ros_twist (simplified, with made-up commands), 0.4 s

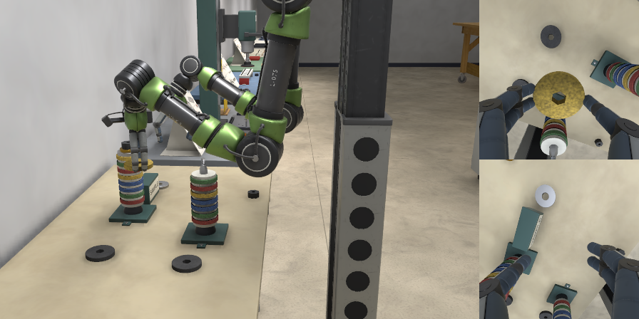R 451 -266 210, 0 1 -100, -88 -47 0, 84, tips 0 -51 145, 12 50 147, -12 50 147. L 467 106 241, 1 0 -100, 34 -94 0, 69, tips 0 44 145, 12 -43 146, -12 -42 146. Base. Camera 82 1358 631, 9 -95 -29, -100 -9 -1

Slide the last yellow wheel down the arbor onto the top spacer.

right_twist: {linear: {x: 0.110, y: -0.116, z: -0.133}, angular: {x: 0.00, y: 0.00, z: -0.48}}
right_gripper: {position: 0.084}
right_thumb: {thumb_x: 0.000, thumb_y: 0.000, thumb_z: 0.000}
right_index: {index_x: 0.000, index_y: 0.000, index_z: 0.000}
right_middle: {middle_x: 0.000, middle_y: 0.000, middle_z: 0.000}
left_twist: {linear: {x: -0.181, y: -0.051, z: 0.045}, angular: {x: 0.01, y: 0.00, z: -0.32}}
left_gripper: {position: 0.054}
left_thumb: {thumb_x: 0.000, thumb_y: 0.000, thumb_z: 0.000}
left_index: {index_x: 0.000, index_y: 0.000, index_z: 0.000}
left_middle: {middle_x: 0.000, middle_y: 0.000, middle_z: 0.000}
cmd_vel: {linear: {x: 0.000, y: 0.000}, angular: {z: 0.000}}
